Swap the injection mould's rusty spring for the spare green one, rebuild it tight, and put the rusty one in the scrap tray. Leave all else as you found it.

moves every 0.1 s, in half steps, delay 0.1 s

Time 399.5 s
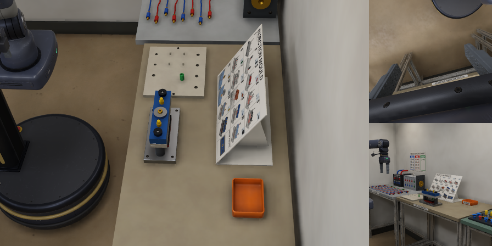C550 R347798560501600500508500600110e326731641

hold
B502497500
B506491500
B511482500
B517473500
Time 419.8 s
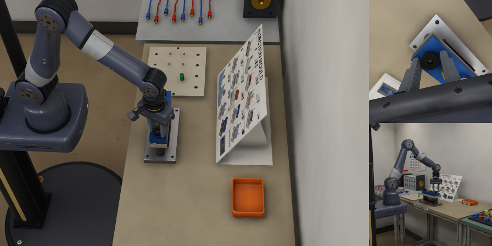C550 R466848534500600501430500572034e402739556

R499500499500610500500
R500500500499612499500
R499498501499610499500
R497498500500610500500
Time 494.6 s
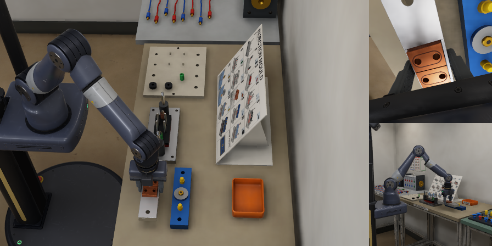C550 R461873491500600500600500494056e414756528

R498532504
R500510503
hold
hold
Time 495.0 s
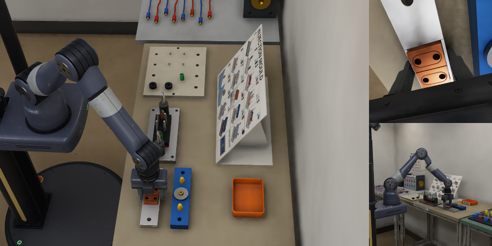C550 R461880491500600500600500494056e416759527

R499492501
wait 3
R499498501500500500511
hold
hold
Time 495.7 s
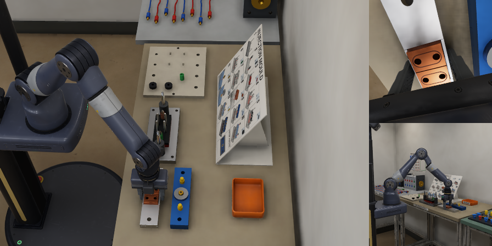C550 R461879491500600500600500494061e416758527

R497500500
R497492500
R499468501
R499440501
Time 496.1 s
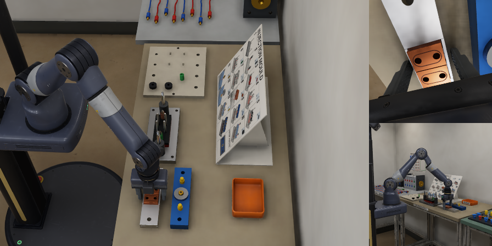C550 R461879491500600500600500494067e416758527

R499416501
R498400504
R499394511
R501402528500500500465
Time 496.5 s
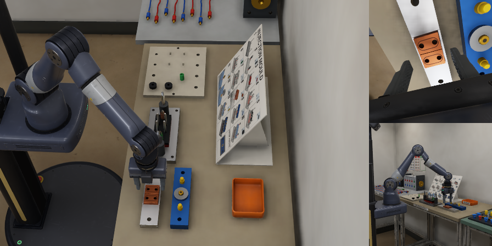C550 R461862492500600500600500494067e409750533

R504416553
R506436575
R508462592
R508482601
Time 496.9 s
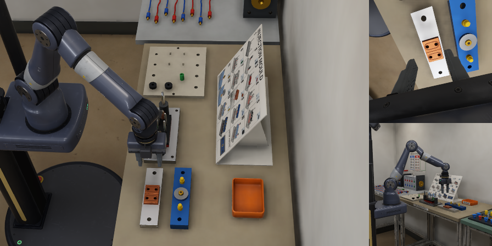C550 R462844502501600500600499494044e401742544

R508494604
R509498605
R510500604
R510500607
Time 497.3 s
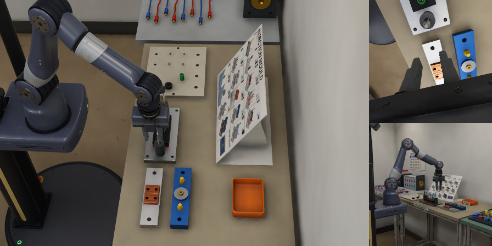C550 R464841528500600500600500494032e397738556

R509500605
R508500604
R508500604
R511498601
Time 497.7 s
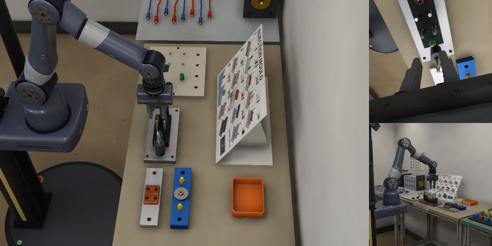C550 R466842551500600500600500494032e396736564

R508498587
R505500563
R503500533
hold
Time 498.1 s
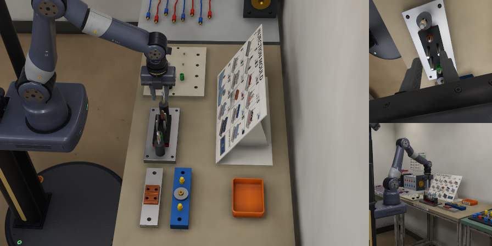C550 R467842568500600500600500494032e397737568

R499498499501500499500
hold
hold
R499522499
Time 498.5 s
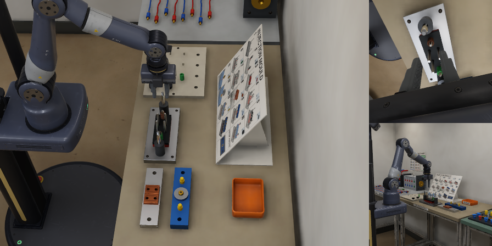C550 R467841568500600500600500494032e397736568

R499546499
R499564499
R499574499
R499570499
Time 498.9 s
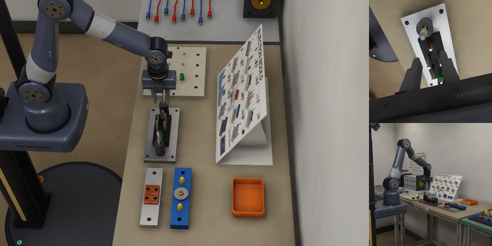C550 R468850568500600500600500494032e402739568

R499560499
R499546499
R499534499
R499516499
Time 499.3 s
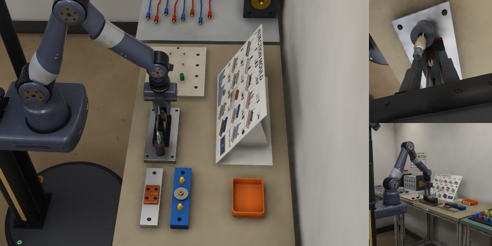C550 R468864568500600500600500494032e411743568

hold
hold
R500498500500500500479
hold
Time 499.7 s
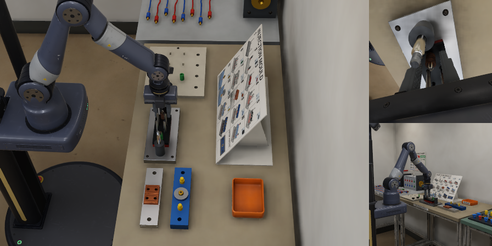C550 R468866568500600500600500494032e412744568

hold
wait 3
R497500500500500500493
hold
hold
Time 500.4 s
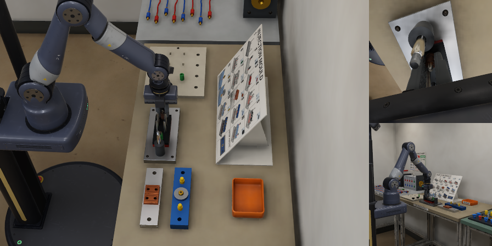C550 R468866568500600500600500494016e412744568

hold
R499474499
R499448499
R499432499
R499422499
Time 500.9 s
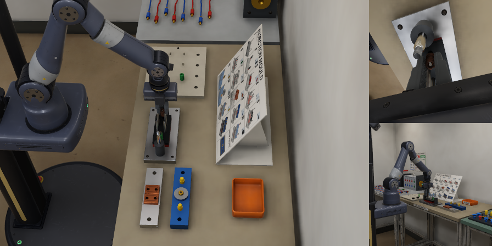C550 R468861568500600500600500494016e408742568

R502408496499504496500
R508402488496508493500
R530426462495512488500
R553462433495516486500
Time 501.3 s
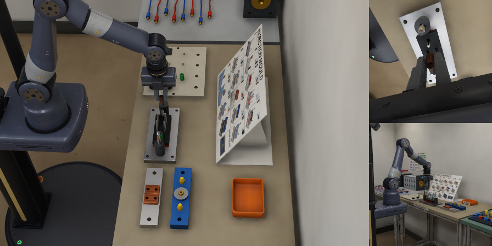C550 R468841567503600499600496491016e396736568

R566494418495516486500
R566514415494514487500
R569520413494514484500
R569520413494514484500
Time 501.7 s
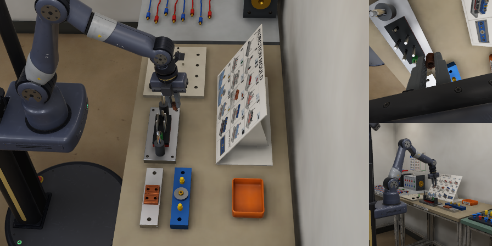C550 R482838551513599494597486480016e401738563

R569522413495514486500
R569522413497514484500
R568520414497514484500
R568520414497514484500
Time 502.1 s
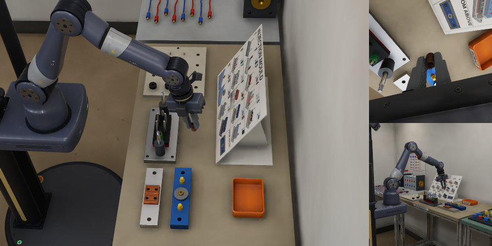C550 R497842532522597489592476470016e412745556

R568520414497512484500
R569520413497512484500
R569520413498514483500
R568520414498514483500
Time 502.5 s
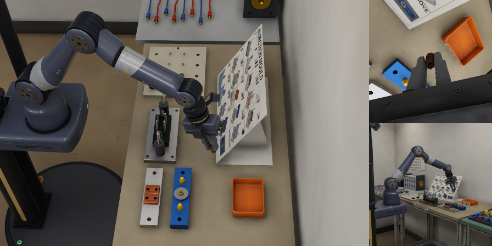C550 R514847511532593484585464461016e425757545

R568520414498512483500
R566518418498512483500
R560516424498512483500
R551514435498510486500
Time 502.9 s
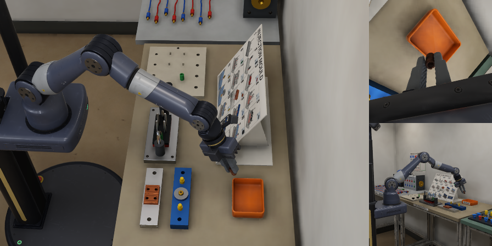C550 R529852492541589480576455453016e434771536

R530508462
R509502489499502496500
hold
hold
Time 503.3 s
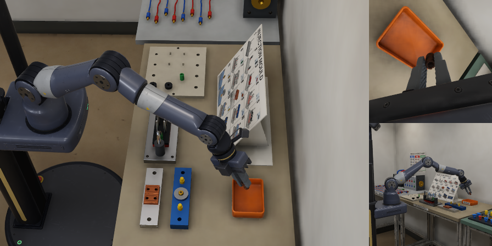C550 R534853485545587478571450451016e436776533

hold
hold
R500500503
hold
hold
